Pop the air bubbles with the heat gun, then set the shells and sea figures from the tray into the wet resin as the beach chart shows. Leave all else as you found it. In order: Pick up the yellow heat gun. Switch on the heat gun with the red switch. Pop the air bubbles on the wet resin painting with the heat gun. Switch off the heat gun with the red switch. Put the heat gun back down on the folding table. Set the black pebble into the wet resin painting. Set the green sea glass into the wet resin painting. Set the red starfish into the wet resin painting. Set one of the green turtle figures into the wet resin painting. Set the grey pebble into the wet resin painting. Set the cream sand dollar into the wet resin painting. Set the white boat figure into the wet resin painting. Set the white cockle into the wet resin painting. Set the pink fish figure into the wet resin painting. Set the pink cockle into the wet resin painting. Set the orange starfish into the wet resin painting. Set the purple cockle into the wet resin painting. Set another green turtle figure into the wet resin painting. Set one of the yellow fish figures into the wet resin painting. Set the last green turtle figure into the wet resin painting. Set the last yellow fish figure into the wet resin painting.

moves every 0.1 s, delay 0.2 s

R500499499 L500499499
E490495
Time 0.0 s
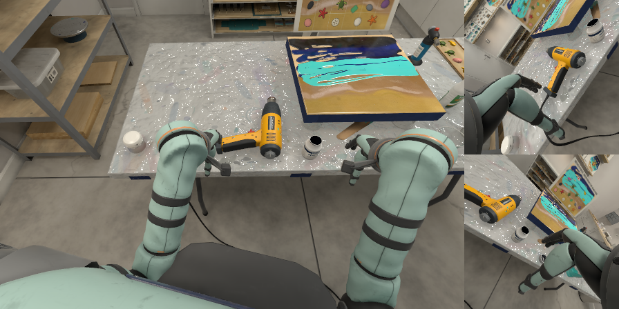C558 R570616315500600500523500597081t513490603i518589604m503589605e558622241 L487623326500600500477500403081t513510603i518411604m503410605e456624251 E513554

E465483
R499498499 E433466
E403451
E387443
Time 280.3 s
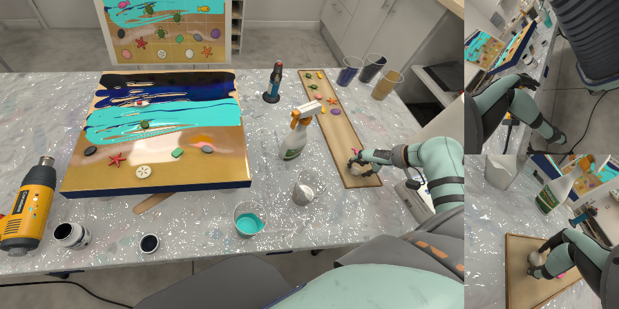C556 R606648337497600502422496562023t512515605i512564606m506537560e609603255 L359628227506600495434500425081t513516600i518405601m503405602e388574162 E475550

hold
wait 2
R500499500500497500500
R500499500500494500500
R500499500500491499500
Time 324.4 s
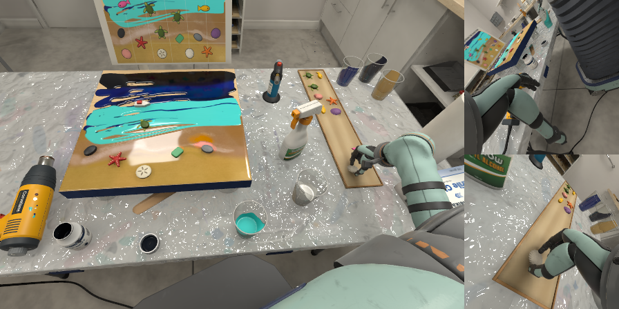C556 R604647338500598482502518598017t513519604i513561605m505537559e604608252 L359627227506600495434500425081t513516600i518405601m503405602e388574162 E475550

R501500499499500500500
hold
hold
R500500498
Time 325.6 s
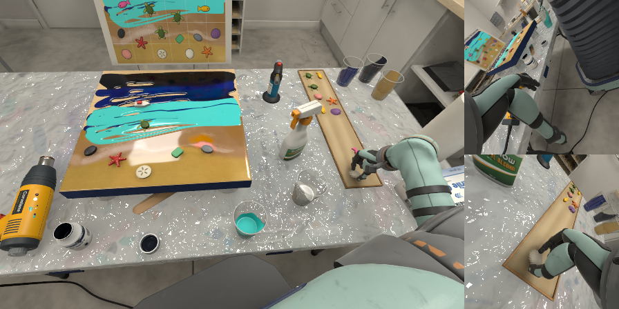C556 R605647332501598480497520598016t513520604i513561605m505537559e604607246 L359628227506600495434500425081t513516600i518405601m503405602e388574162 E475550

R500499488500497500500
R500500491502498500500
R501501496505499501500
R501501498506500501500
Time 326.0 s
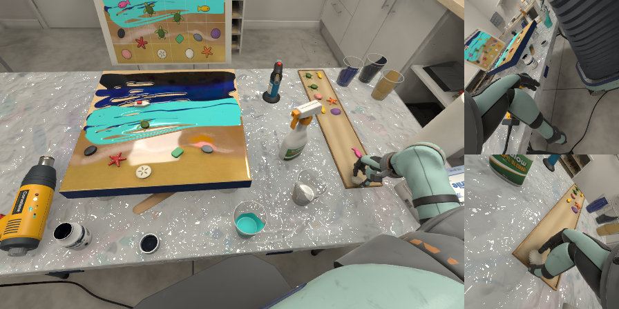C556 R604647328502598480493520598016t513520604i513561605m505537559e605606242 L359628227506600495434500425081t513516600i518405601m503405602e388574162 E475550

R501501498506500501500
R501501499505500500500
R501500499504500500500
R501500500
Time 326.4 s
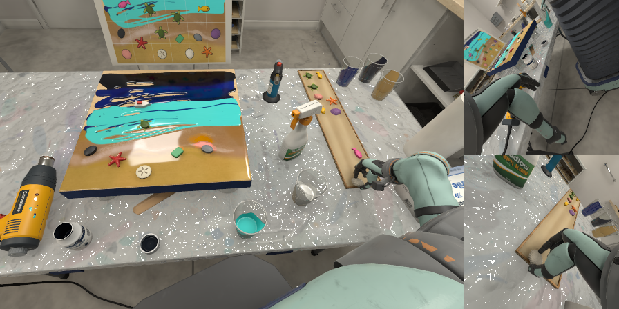C556 R604648327501599488492512599016t513520604i513560605m505537559e602608237 L359628227506600495434500425081t513516600i518405601m503405602e388574162 E475550

hold
hold
Ri500498500
Rt500499500i500500501m500500501
Rt500495500i500504500m500500502
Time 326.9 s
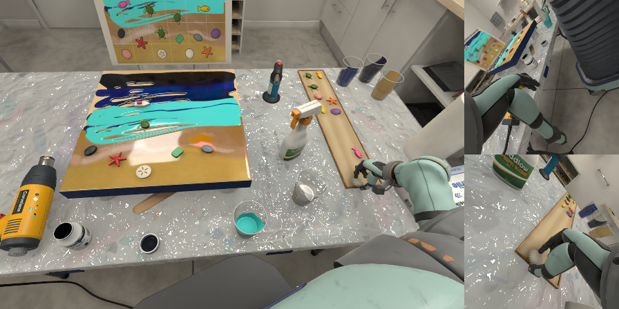C556 R605648327501600492492508599016t513520604i513560605m505537559e601608236 L359628227506600495434500425081t513516600i518405601m503405602e388574162 E475550

Rt500492500i500507500m500499503
Rt500493500i500507500m500500503
hold
hold
hold
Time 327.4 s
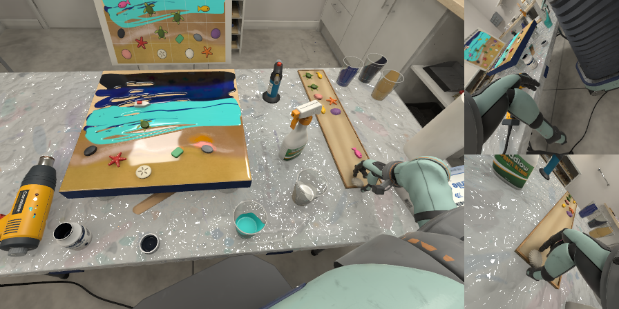C556 R605648327501600492492508599027t513512604i513567605m505536562e601608236 L359628227506600495434500425081t513516600i518405601m503405602e388574162 E475550

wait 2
R500498500500496500500
R500496500501491500500e504497500
R500494501502487501500
R500494501502484501500
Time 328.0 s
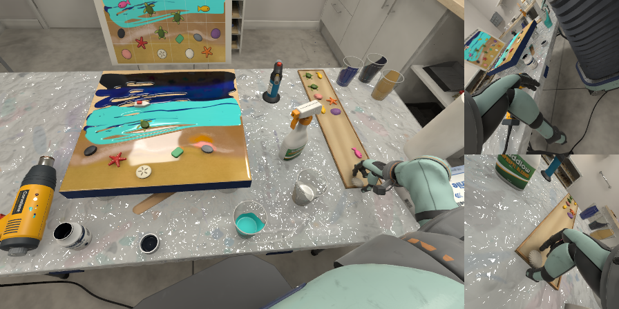C556 R604647327502600493485508599028t513511604i513568605m505537562e602607236 L359628227506600495434500425081t513516600i518405601m503405602e388574162 E475550

R500496501502482502500
R500498500501482503500
R500499500500482502500e510493509
R501499500499482502500
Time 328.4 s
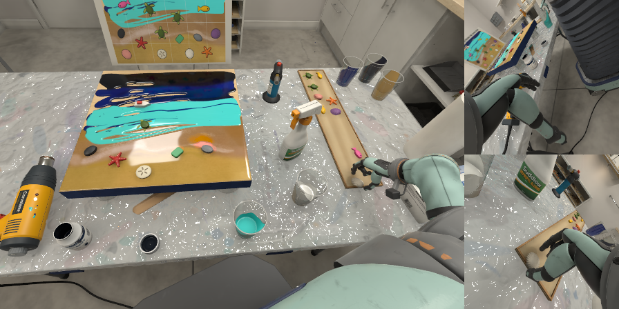C556 R604646327501600496460504592028t513511604i513568605m505537562e607603238 L359628227506600495434500425081t513516600i518405601m503405602e388574162 E475550

R501499500499482502500
R501499500499482502500
R501498500500482503500
R500498500500482503500e506496514
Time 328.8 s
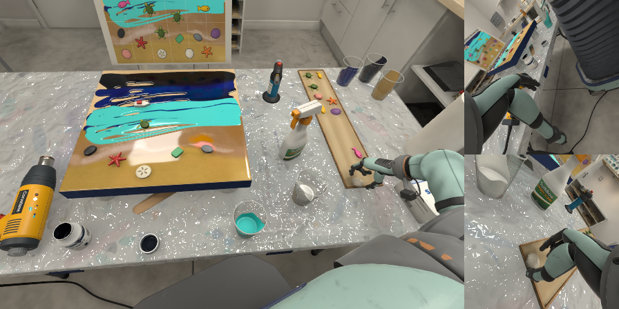C556 R604646327500600495439504579028t513511604i513568605m505537562e610601241 L359627227506600495434500425081t513516600i518405601m503405602e388574162 E475550

R500499500499482502500
R500499500499482501500
R499499500499482501500
R500499500499482501500
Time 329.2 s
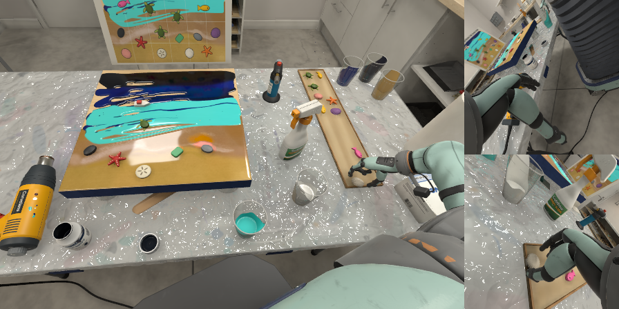C556 R604645327498600494417502556028t513511604i513568605m505537562e614597249 L359627227506600495434500425081t513516600i518405601m503405602e388574162 E475550

R501500500498482501500
R500500501498482501500
R500500500498482501500
R500499500499482501500
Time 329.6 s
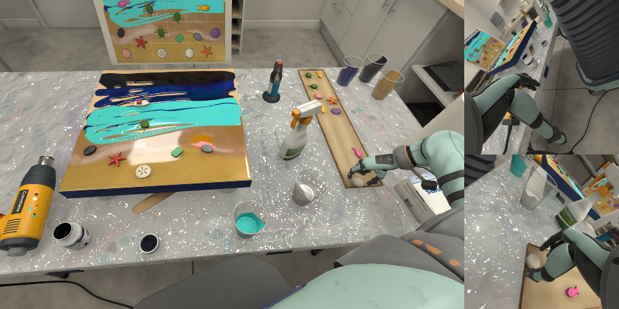C556 R604646327498600491405501530028t513511604i513568605m505537562e617594257 L359627227506600495434500425081t513516600i518405601m503405602e388574162 E475550

R500499500499482501500e499497518
R500499500499482500500
R500500500499485500500
R500499500499489500500
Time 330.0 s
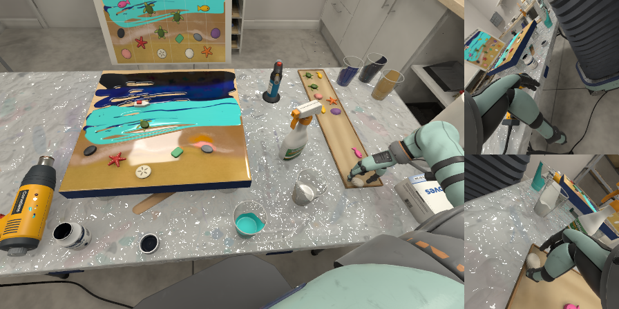C556 R604646327499599489400500506028t513511604i513568605m505537562e617593263 L359627227505600495434500425081t513516600i518405601m503405602e388574162 E475550

hold
R500499499
R500499499500500500500
hold
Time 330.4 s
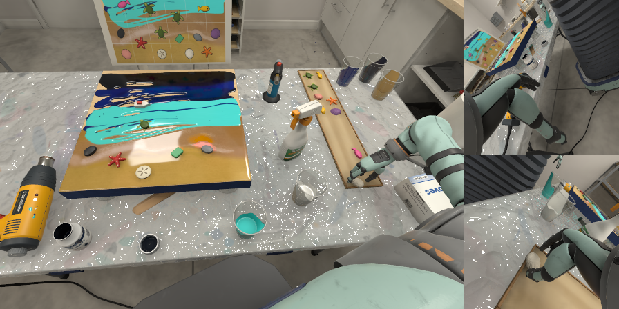C556 R604647327501599488400500492028t513511604i513568605m505537562e617592267 L359628227506600495434500425081t513516600i518405601m503405602e388574162 E475550

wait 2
Rt500503500i500498500
R501500500t500507500i500493500m500500499
R501501499500500501500t500502500i500498500m499500500
R501501499t500499500m500500501
R501502499m500500501
R501502499500499500500
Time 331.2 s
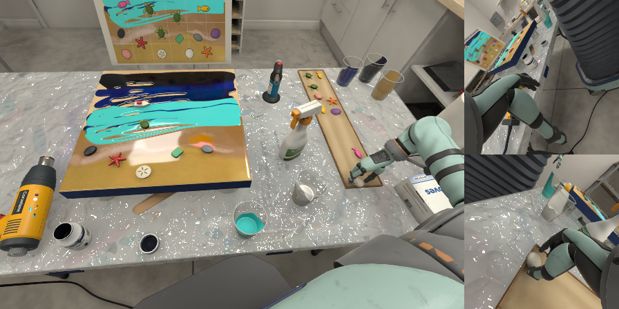C556 R604647327500599488400499492022t513516604i513564605m505537562e617592267 L359628227506600495434500425081t513516600i518405601m503405602e388574162 E475550

R501502499
R501501499
R501500499
R501500499500500501500
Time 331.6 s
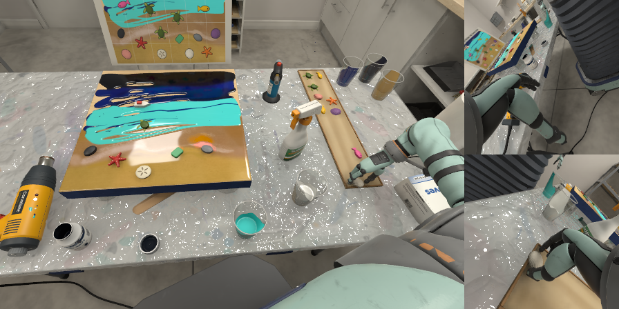C556 R604648327500599488400499492025t513513604i513565605m505537563e616593268 L359628227506600495434500425081t513516600i518405601m503405602e388574162 E475550

hold
hold
Rt500503500i500497500
Rt500505500i500495500
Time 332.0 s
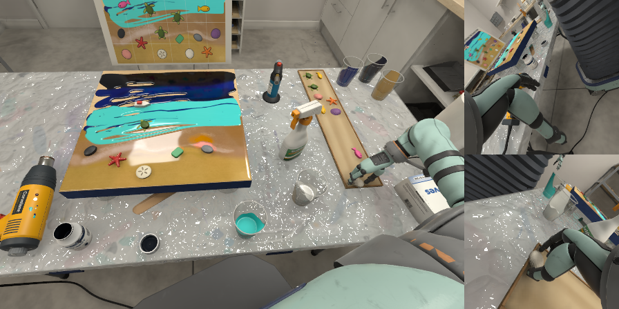C556 R605649327499599488400498491025t512513604i513565605m505537563e616593268 L359628227506600495434500425081t513516600i518405601m503405602e388574162 E475550

hold
R500500499i500495500
Rt500504500i500495500
Rt501504500i500495500
Rt500503500i500498500m500500499
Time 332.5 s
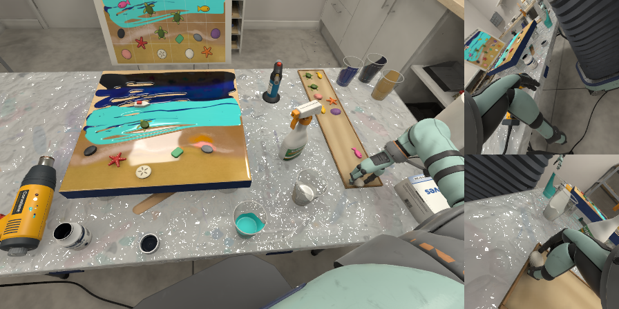C556 R605649327500599488400499491020t512515604i513560606m505537563e616593268 L359628227506600495434500425081t513516600i518405601m503405602e388574162 E475550

Rt501504499i501497499m500500498
Rt501506499i501495499m500500497
Rm500500497
Rm500500497
Ri500496499
hold
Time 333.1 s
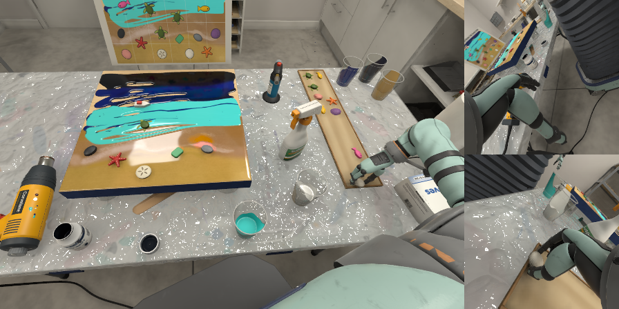C556 R605649327500599488400499491019t512516604i513558605m505537559e616593268 L359628227506600495434500425081t513516600i518405601m503405602e388574162 E475550

hold
R500499499
R500498499
R500497499
R500496499
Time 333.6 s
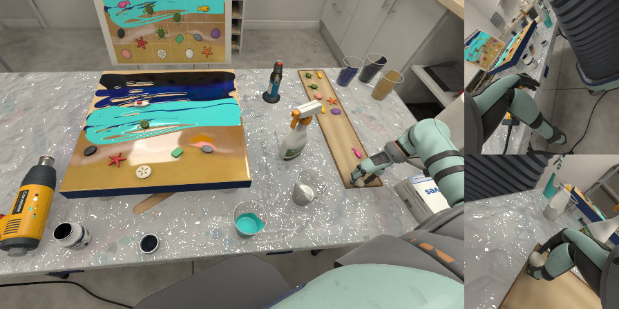C556 R605649327500599488400499491019t512516604i513558605m505537558e616593268 L359628227506600495434500425081t513516600i518405601m503405602e388574162 E475550

R500495500
R501495500
hold
hold
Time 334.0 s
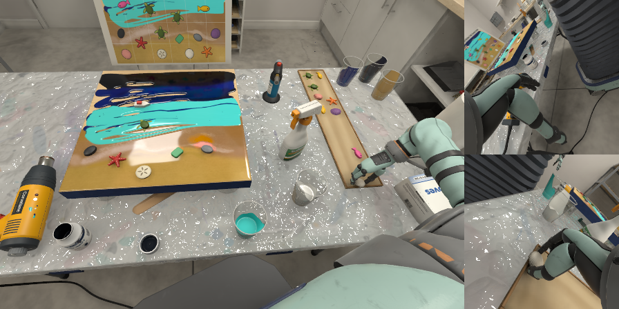C556 R604647327499599488400498492019t513516604i513559605m505537558e617592267 L359628227505600495434500425081t513516600i518405601m503405602e388574162 E475550

R500498500
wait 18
R500496499
R500493499
R501491500500500499500
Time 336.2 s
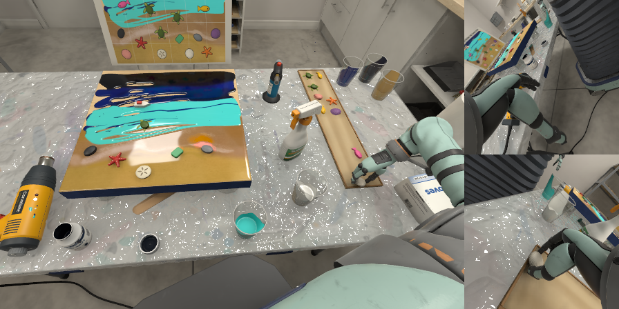C556 R605647327499599488400498492019t513516604i513559605m505537558e617592267 L359628227505600495434500425081t513516600i518405601m503405602e388574162 E475550

R501488501
R501479506
R501471513
R501466521501500500500
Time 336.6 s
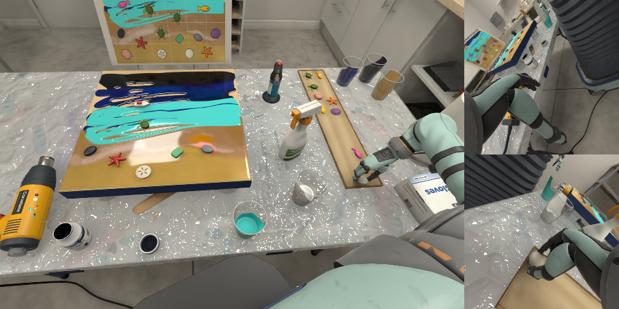C556 R605642327500599488400499492019t513516604i513559605m505537558e619588268 L359628227505600495434500425081t513516600i518405601m503405602e388574162 E475550

R502463529501501500500
R502464533501501500500
R500466534502501500500
R497467535
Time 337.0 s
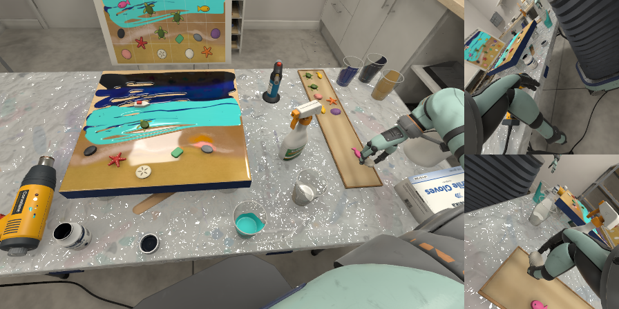C556 R605627338500599489400500492019t513516604i513559605m505537558e621578279 L359628227505600495434500425081t513516600i518405601m503405602e388574162 E475550

R492469535
R484473536502500500500
R477478538
R473480537
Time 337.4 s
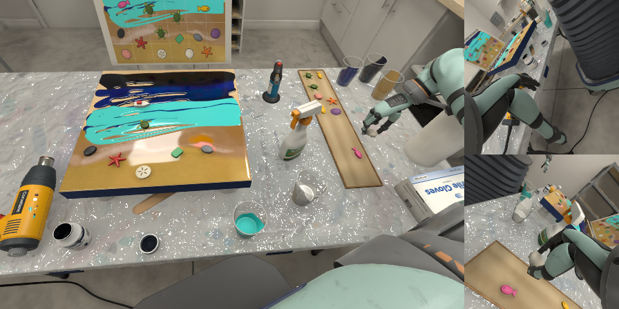C556 R604615352500600490400500493019t513516604i513559605m505537558e618571290 L359627227505600495434500425081t513516600i518405601m503405602e388574162 E475550

R470482535502501500500
R469483534
R468484533
R464486530t499505500m500500499
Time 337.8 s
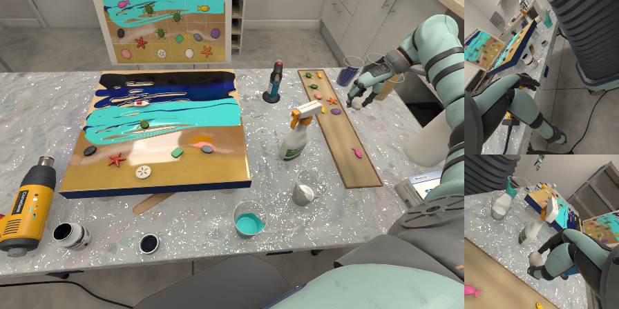C556 R591606371500600492400499493019t513516604i513559605m505537558e604567310 L359627227505600495434500425081t513516600i518405601m503405602e388574161 E475550

R461488527502500500500
R459490522
R457492517
R454493513502501500500
